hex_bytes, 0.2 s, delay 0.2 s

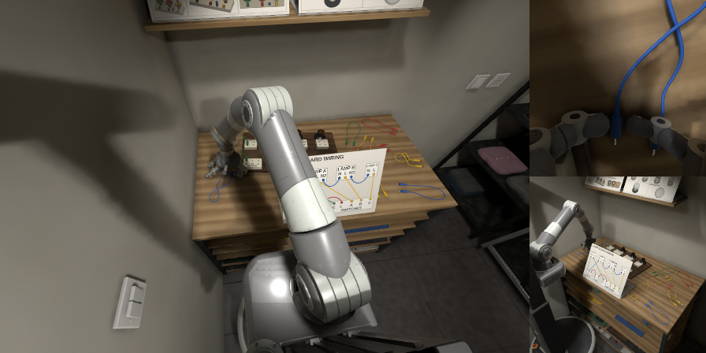R -165 869 619, 0 100 0, -99 0 14, 18, tips 0 -22 158, 30 121 160, 0 20 160, -30 124 157. Base. Head -9 55. Camera 875, 0 82 57, 100 0 0

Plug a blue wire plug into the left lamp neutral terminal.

800800800800800800EFF80083F7FC8008008008007BD801800800800800800800800800
